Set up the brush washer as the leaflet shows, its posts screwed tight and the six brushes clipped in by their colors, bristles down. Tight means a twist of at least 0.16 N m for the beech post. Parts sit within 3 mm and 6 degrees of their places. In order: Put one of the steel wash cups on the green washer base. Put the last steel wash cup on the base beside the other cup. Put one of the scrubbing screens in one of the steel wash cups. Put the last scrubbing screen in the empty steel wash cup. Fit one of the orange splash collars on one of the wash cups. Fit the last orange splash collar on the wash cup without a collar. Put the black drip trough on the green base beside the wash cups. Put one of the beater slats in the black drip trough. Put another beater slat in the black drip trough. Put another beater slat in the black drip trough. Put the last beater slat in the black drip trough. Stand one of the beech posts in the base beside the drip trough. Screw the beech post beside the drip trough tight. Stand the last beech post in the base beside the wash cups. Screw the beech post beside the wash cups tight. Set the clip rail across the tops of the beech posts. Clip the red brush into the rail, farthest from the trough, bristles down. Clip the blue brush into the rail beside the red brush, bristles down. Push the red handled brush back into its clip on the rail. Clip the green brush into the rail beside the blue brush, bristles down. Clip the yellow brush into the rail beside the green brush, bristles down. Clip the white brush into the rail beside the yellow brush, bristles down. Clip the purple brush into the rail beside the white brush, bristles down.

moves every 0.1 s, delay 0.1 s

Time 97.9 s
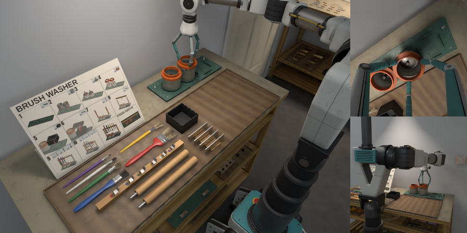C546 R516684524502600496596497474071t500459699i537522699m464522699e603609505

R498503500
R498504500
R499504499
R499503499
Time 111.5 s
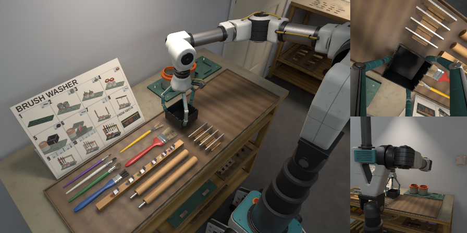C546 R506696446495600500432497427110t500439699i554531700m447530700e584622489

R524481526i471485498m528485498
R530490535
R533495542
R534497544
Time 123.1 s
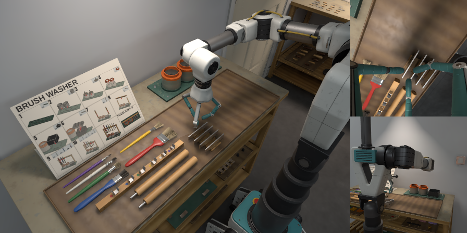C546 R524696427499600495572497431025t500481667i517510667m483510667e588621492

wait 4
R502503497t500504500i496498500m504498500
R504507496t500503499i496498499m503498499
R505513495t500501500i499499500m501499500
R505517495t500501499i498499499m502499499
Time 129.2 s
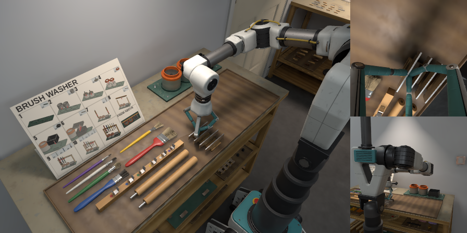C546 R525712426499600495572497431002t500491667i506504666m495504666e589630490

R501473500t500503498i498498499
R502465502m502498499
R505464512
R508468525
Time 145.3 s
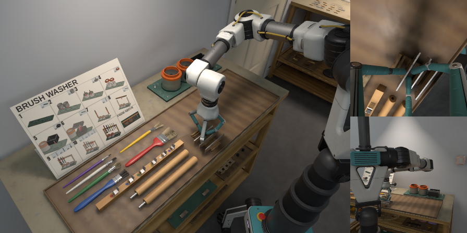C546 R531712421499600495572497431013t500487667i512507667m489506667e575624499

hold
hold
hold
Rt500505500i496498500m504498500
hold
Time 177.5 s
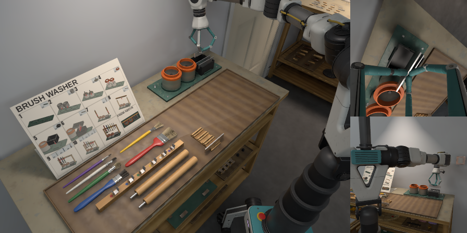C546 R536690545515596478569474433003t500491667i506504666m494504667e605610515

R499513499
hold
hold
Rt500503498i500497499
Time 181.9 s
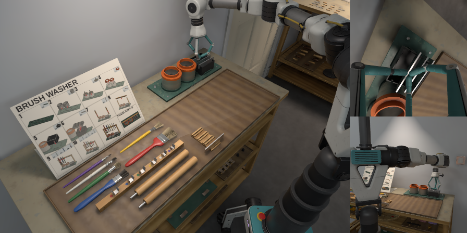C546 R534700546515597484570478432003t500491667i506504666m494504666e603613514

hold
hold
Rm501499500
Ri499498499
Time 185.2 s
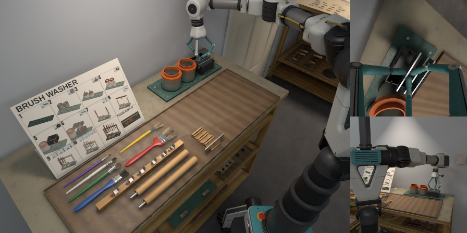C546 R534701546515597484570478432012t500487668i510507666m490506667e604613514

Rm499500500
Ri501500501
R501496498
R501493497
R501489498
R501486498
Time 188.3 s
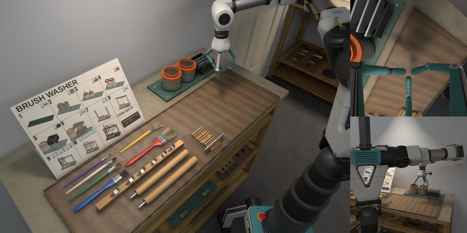C546 R552690496508599491572488431014t500486668i511507667m488507667e633596518

R491504431501500502500
R491504430
R492504429501500502500
R492504430501500502500
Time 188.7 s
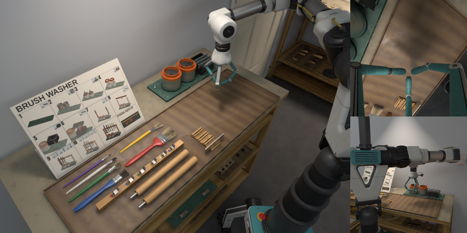C546 R550691475506600492572490431014t500486668i511507667m488507667e625602518

R491504432e455524493
R492503434501500502500
R494502434
R493502433502500502500
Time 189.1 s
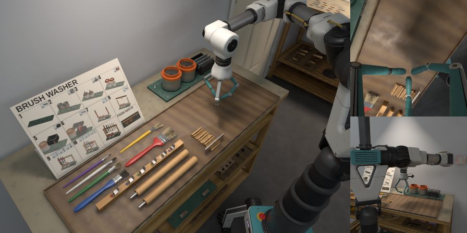C546 R547693453504600493572492431014t500486668i511507667m488507667e610610516

R492501432
R491501432502500502500
R492502434e443524469
R494506439501500502500
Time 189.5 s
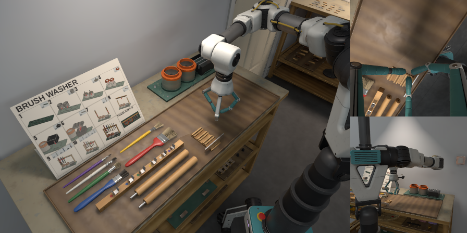C546 R544694432502600495572495431014t500486668i511507667m488507667e591619509

R496510447
R497517460
R498523473
R498525484
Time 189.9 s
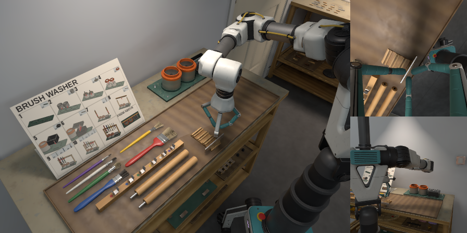C546 R542697414501600496572497431014t500486668i511507667m488507667e575627498

R499522490
R499514494
hold
hold
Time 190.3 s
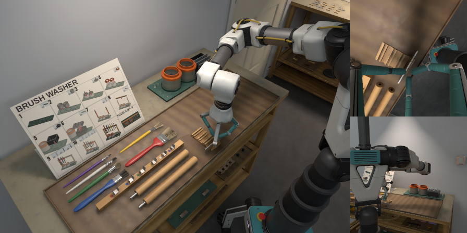C546 R541705410501600496572497431014t500486668i511507667m488507667e573631494

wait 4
R501499500
hold
hold
R500499499
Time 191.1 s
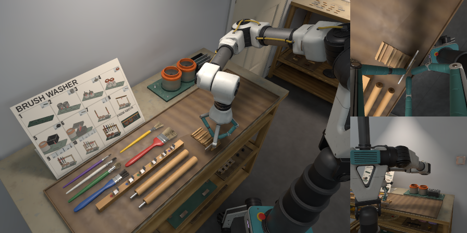C546 R541705410500600496572497431014t500486668i511507667m488507667e573631495

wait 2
R501499499
R501500499
R501502499
R501504499
R501506500
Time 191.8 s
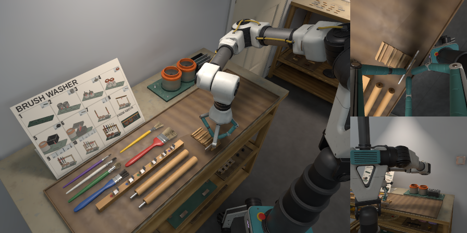C546 R541705410500600496572497431014t500486668i511507667m488507667e573631494

R501506500
R502506500
hold
R501502499
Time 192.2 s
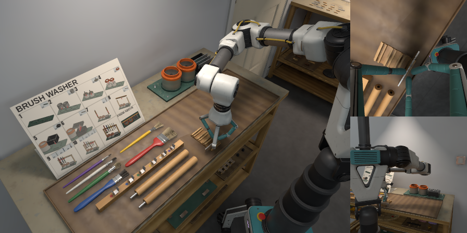C546 R541708411500600496572497431014t500486668i511507667m488507667e573632494

hold
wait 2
R501499499
R501500499
R501502499
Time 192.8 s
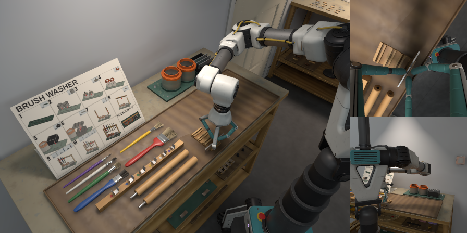C546 R541708411500600496572497431014t500486668i511507667m488507667e573633494

R501504499
R501506498
R501506498
R502506499
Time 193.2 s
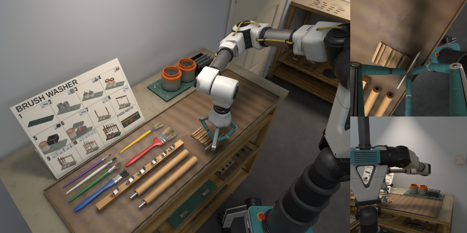C546 R541710410500600496572497431014t500486668i511507667m488507667e574633494

R502506499
R502505499
R501504499
hold
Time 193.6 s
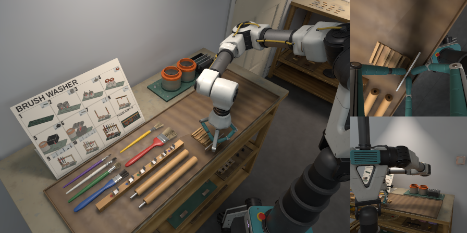C546 R541712410500600496572497431014t500486668i511507667m488507667e574634494

hold
hold
Rt500502500i498499500m502499500
Rt500505500i496497500m504497500
Rt500505500
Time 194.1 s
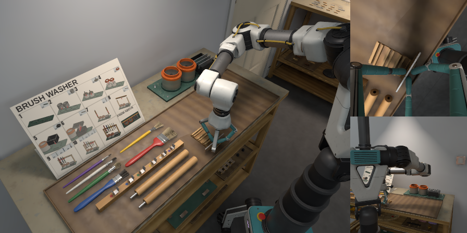C546 R541713410500600496572497431012t500487668i511507667m489506667e574634494

Rt500502499i498498499m502499499
Rt500504497i496497497m504497497
Rt500506495i493496495m507496495
Rt500506497m506496497
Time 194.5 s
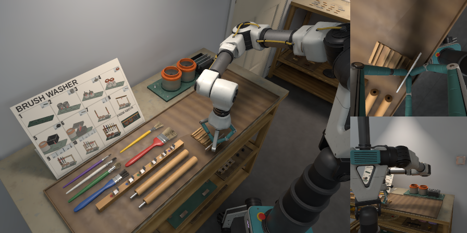C546 R541713410500600496572497431004t500491667i507504666m493504666e574634494

Ri496496498
hold
Rm504496498
hold
hold
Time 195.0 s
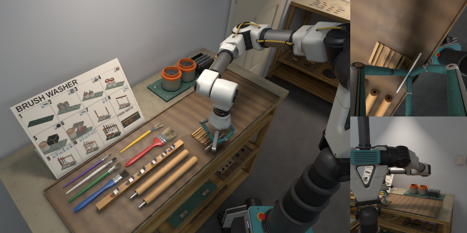C546 R541713410500600496572497431002t500491666i506504666m494504666e574634494

Rt500503499i498498499m502498499
Rt500501500i499500500m500499500
Rt500499500i501500500m499500500
Rt500498500i502501500m498501500
Rt500498499
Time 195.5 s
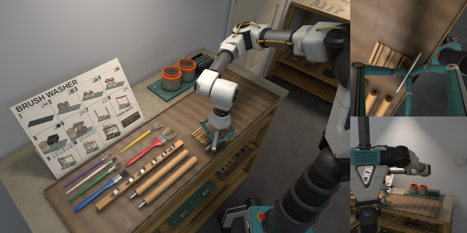C546 R541713410500600496572497431004t500490667i506505667m494505667e574634494

hold
R501498499
R500497499i502501500m498500500
R500496499t500500501
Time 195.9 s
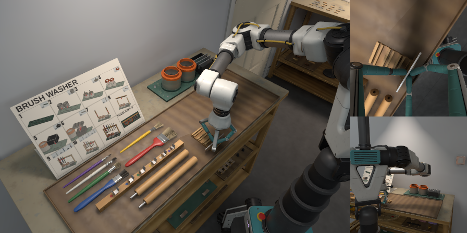C546 R541713410500600496572497431007t500488666i508506667m492506667e574634494

Ri502500501m498500501
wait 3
Rt500502498i497498498m503498498
Rt500501500i499499500m501499500
Ri499499500m501500500
Rt500502499i497498499m503499499
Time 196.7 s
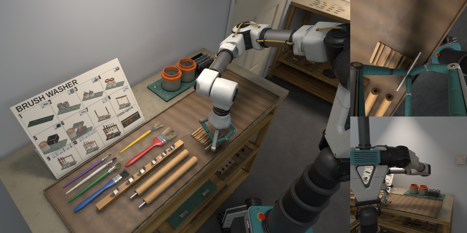C546 R541712410500600496572497431007t500489667i508505667m492505667e574634494

Rt500505497i494497496m506497496
Rt500506497i494497496m506496496
Rt500506497i495496497
Rt500505498m505496498
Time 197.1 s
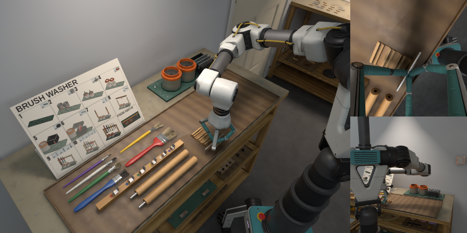C546 R541712410500600496572497431002t500491666i506504666m494504665e574634494

Rt500505498
hold
R501499499i495496497
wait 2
Rt500503499i498498499m502498499
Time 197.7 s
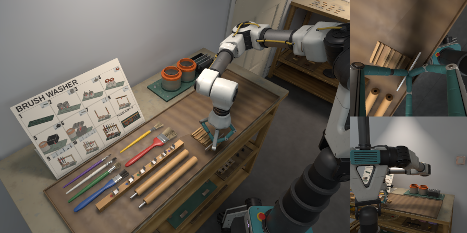C546 R541712410500600496572497431001t500491666i505504666m495504666e574634494

Rt500501500i500499500m501500500
Rt500499500i501500500m499500500
Rt500498500i502501500m498501500
hold
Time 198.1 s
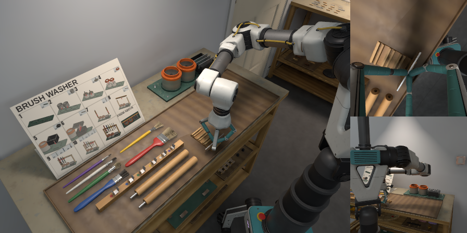C546 R541712410500600496572497431003t500490667i506505666m495505666e574634494

hold
hold
hold
R501500499
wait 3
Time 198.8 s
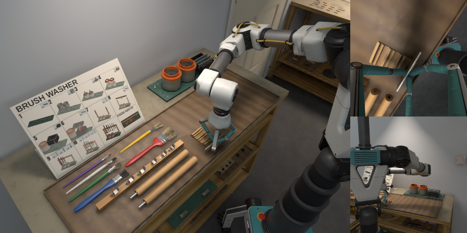C546 R541712410500600496572497431006t500489667i507505666m493505666e574634494

Rt500501501i500499501m499499502
Ri500499500m499499501
Rt500503499i497497499m503497499
Rt500505496i494496496m506496496
Rt500505496m506496496
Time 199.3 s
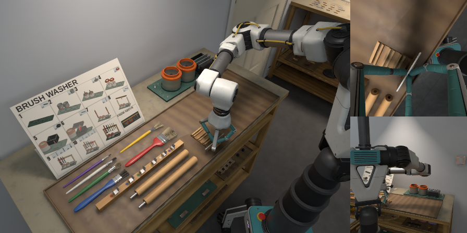C546 R541712410500600496572497431005t500490667i507504666m493505667e574634494

Rt500506497i494496497m506496497
hold
hold
R501498499
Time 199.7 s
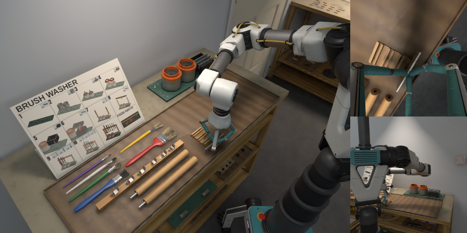C546 R541712410500600496572497431002t500491666i506504666m495504666e574634494

R500497499
R500495498t500504498i495497497m504496497
R500494498m504497498
Rt500503499i496497498
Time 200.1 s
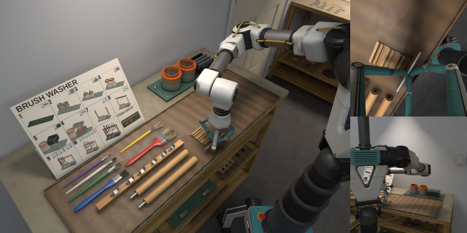C546 R541712410500600496572497431002t500491666i506504666m494504666e574634494

R501497499
Rm503497498
hold
Rt500503499i497498498
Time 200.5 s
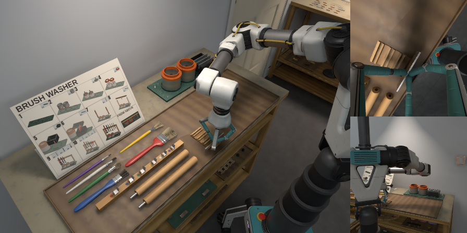C546 R541711410500600496572497431002t500490667i506504667m495504667e574634494

Rm502498498
Rt500502499i498498498
Rm501498499
R501496499
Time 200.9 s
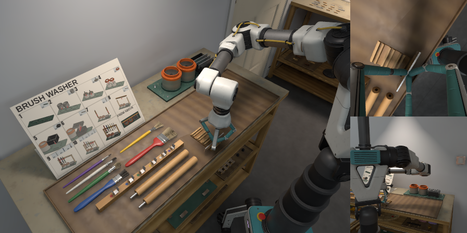C546 R541711410500600496572497431002t500490667i505504667m494504667e574634494

R501491500
R501482500t500503498
R501474501m502498498
R501469506
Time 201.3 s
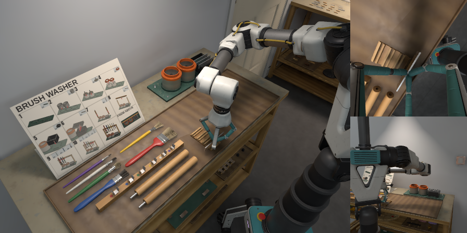C546 R541709410500600496572497431003t500490667i505504666m494504667e574633494

R501468514i497497498m502497498e510479514
R504473528t500504498m503497498
R507481541i496497498
R510488552500500499500m504496498
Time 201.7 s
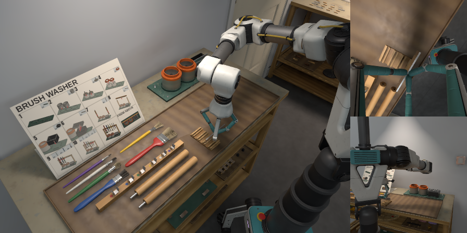C546 R541699414500600496572497431002t500490667i505503666m494504666e575627498

R511490556499500499500
R510490557499500499500
R509491557499500499500
R508492558t500503499i497497498m502497499
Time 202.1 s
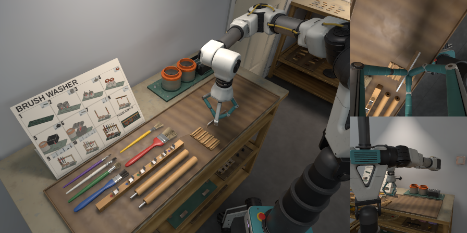C546 R544696432501600495572496431002t500490667i505503666m494503667e591620509

R508493558500500499500
R508492557
R508491557499501499500i498499499m502499498
R509490557
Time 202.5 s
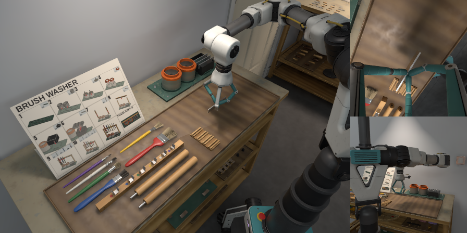C546 R546694450502600494572494431002t500490667i505503666m494503667e608611515

R511489558t500503499m501499499
R511490559t500502499i499499500
R510490559500500499500m501499499
R509491559499500499500i500499500
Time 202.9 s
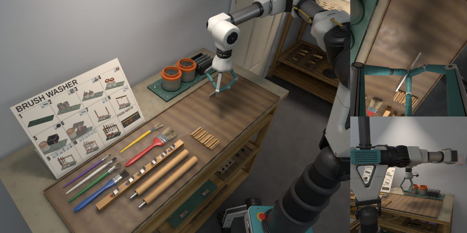C546 R549691469503600493571493430002t500490668i505504667m494504667e623603518

R509491560e532484499
R509492560
R509492559
R507492558500500499500
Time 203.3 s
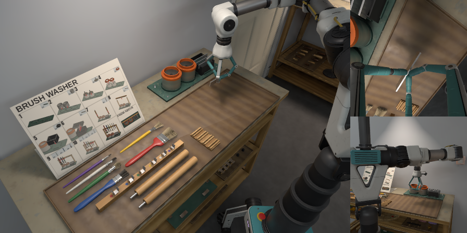C546 R551689488504600491571491430003t500490667i505504667m494504667e633597518

R504492557
R499493556499501499500
R493494557499501499500
R485495556
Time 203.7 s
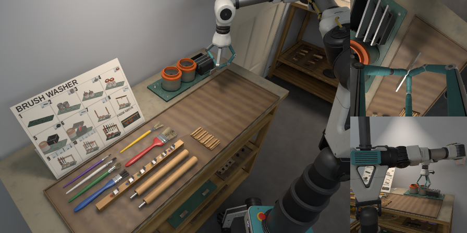C546 R552687507505599491571490430003t500490667i505504667m494504667e637594518

R478495555499500499500
R474495553
R472495553499500499500
R472495552
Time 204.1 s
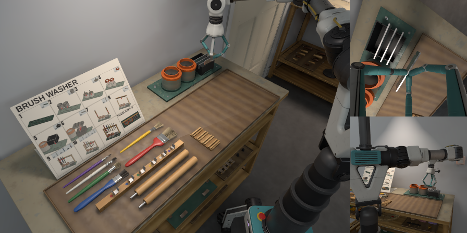C546 R546686525506599488571488430003t500490667i505504667m494504667e631598518

R471496550500501499500e451523496
R472500545500501499500
R476506539
R482515529
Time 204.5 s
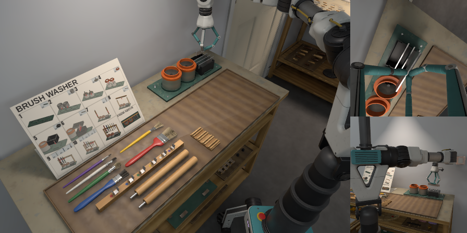C546 R536685542507599487570486430003t500490667i505504667m494504667e617605517

R487523518e467515492
R491526508
R495524502
R498517499501500500500
